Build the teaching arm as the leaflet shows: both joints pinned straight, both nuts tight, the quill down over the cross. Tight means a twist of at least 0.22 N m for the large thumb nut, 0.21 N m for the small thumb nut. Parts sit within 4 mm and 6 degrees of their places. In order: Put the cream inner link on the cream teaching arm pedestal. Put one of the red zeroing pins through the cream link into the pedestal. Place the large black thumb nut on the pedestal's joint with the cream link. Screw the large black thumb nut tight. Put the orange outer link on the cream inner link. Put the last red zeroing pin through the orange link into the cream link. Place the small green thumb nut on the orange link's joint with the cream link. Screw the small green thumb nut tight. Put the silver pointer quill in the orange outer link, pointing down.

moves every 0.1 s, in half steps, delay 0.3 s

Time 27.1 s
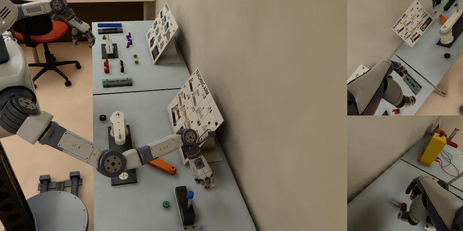C541 R552765454531594512532501405015t517526606i517568608m506543574r490541566l479539560e454719434 L392703622500600500401500515065t515493625i524413626m507413626r490459566l478461560e290671615

hold
R500500500
R500504500
R498524501
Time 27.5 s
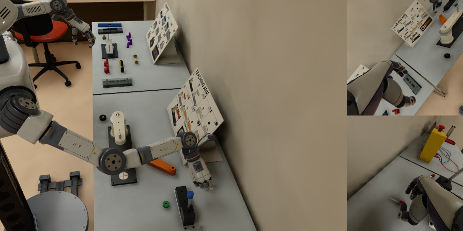C541 R551771454532594510528501404015t517526606i517568608m506543574r490541566l479539560e453720437 L392703622500600500401500515065t515493625i524413626m507413626r490459566l478461560e290671615

R496546501
R497546503
R499532504
R501516502
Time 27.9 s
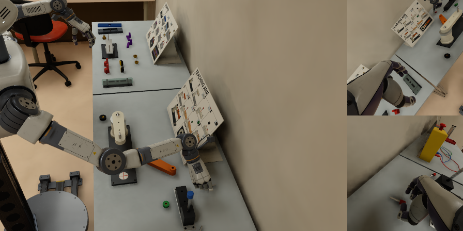C541 R551774454532594510528501404015t517526606i517568608m506543574r490541566l479539560e453720437 L392703622500600500401500515065t515493625i524413626m507413626r490459566l478461560e290671615

hold
hold
Rt500505500i500495500
hold
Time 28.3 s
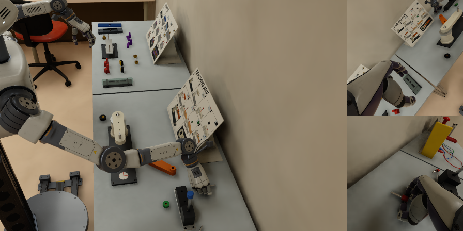C541 R551780455532594510528501404015t517526606i517568608m506543574r490541566l479539560e453721440 L392703622500600500401500515065t515493625i524413626m507413626r490459566l478461560e290671615

Ri501495500
Ri501495500
Rt501501500i501495500
Rt500502500i500495500
Rt500503500i500495500
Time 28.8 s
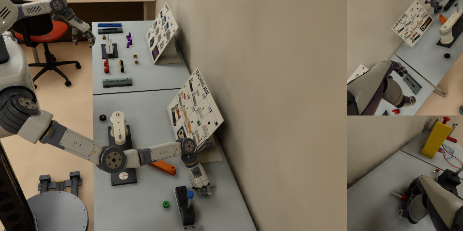C541 R551780455532594510528501404008t517531606i518563608m506543574r490541566l479539560e453721440 L392703622500600500401500515065t515493625i524413626m507413626r490459566l478461560e290671615

Rt500500499i500499499
Rt501502499i501497498m500500498r500500498l500500499
Rt501503498i501497497m500500497r500500497l500500497
Rt501504498i501496498m500500497
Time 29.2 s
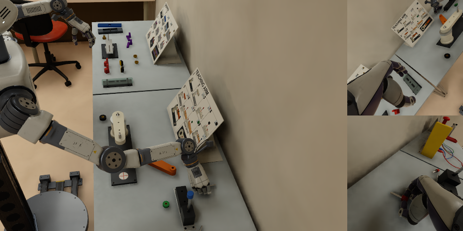C541 R551780455532594510528501404004t517532607i518558609m506543574r490541566l479539560e453721440 L392703622500600500401500515065t515493625i524413626m507413626r490459566l478461560e290671615

R500494500m500500497r500500497l500500497
R500488500m500500497r500500497
R500476500t499502499i500495498m500500497r500500497l500501498
R500466500m500500497r500500497l500501498e505492482
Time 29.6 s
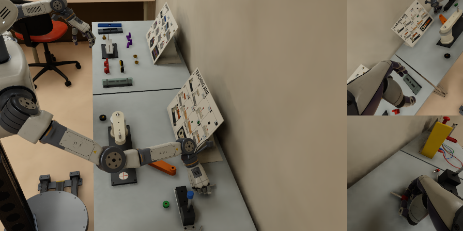C541 R551780455532594510528501404003t518533606i519558608m506543572r490541564l479540557e453721440 L392703622500600500401500515065t515493625i524413626m507413626r490459566l478461560e290671615

R501456498
R501454498t500502499m500500497r500501498l500501498
R499470498
hold
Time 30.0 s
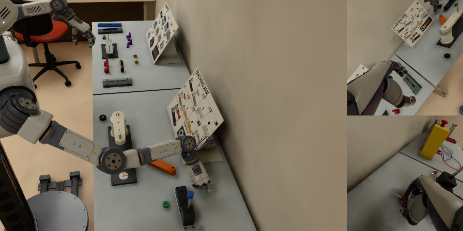C541 R551775455532594510528501404002t518534606i518558608m506544568r490541560l479540555e453720438 L392703622500600500401500515065t515493625i524413626m507413626r490459566l478461560e290671615

Rm500501499r499501499
hold
R500496500500498500500
R502478499497486505500
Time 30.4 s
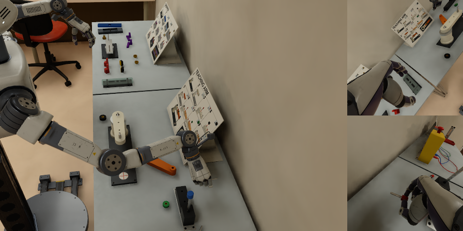C541 R551769454532594510528501404002t518534606i518558608m506544565r490541558l478541553e454719435 L392703622500600500401500515065t515493625i524413626m507413626r490459566l478461560e290671615

R503460497495472512500
R501452498494466514500
R500450500494466514500
R499450504493466512500
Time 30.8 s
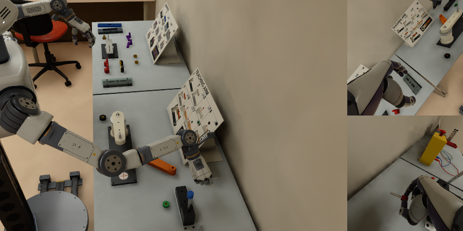C541 R551766455529595511535500406003t518534606i518558608m506545564r490542558l478541553e454719434 L392703622500600500401500515065t515493625i524413626m507413626r490459566l478461560e290671615

R498452507493466512500
R493456510491466513500
R487456512489466512500
R482458516489466512500
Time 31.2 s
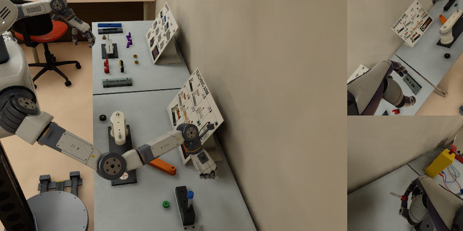C541 R551757455518598512555500417003t518534606i518558608m506545564r490542558l478541553e455715428 L392703622500600500401500515065t515493625i524413626m507413626r490459566l478461560e290671615

R476464519489466512500e504482478
R471472523488466510500
R469478523488466508500
R465484525488466508500
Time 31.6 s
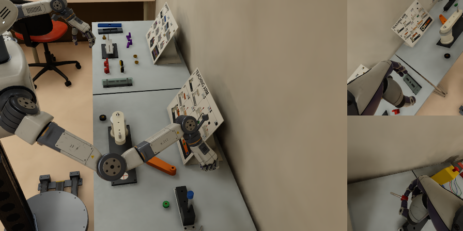C541 R548747457507600507575500433003t518534606i518558608m506545564r490542558l478541553e456712424 L392703622500600500401500515065t515493625i524413626m507413626r490459566l478461560e290671615

R462486528488466508500
R460490528488466508500
R463492530485466506500
R463494530485466504500
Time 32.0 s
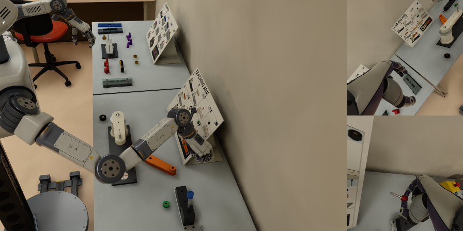C541 R539742463499600497591499458003t518534606i518558608m506545564r490542558l478541553e456710420 L392703622500600500401500515065t515493625i524413626m507413626r490459566l478461560e290671615

R461492530487466504500
R461494530486466502500
R461494530484466503500
R461494530484466501500
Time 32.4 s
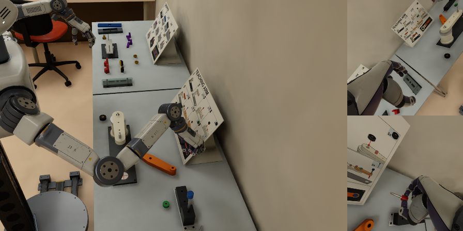C541 R531740469498599485598500482003t518534606i518558608m506545564r490542558l478541553e455710417 L392703622500600500401500515065t515493625i524413626m507413626r490459566l478461560e290671615

R461494530485466500500
R460494528487466500500
R458492527487466498500
R458492527484466496500
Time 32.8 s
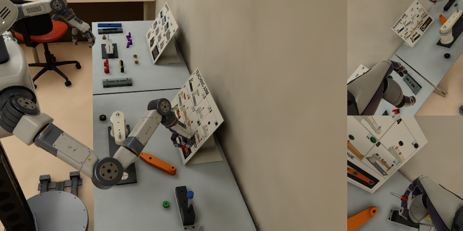C541 R522738475503596474600499508003t518534606i518558608m506545564r490542558l478541553e455710415 L392703622500600500401500515065t515493625i524413626m507413626r490459566l478461560e290671615

R458494529484466496500e502492491
R460494528486466496500e502490491
R460494526488466495500
R458494527488468493500
